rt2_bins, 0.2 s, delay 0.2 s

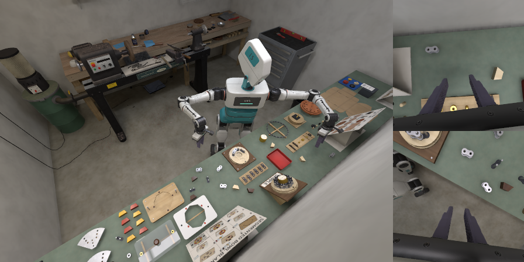R 468 -368 1030, 0 0 -100, 82 -58 0, 30. L 405 574 977, 18 14 -97, 63 -78 1, 56. Base. Camera 1167 -365 2095, -61 -3 -79, -3 100 -1

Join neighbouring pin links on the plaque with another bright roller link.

0 128 128 128 128 128 128 196 132 162 121 128 127 127 144 128 128 128
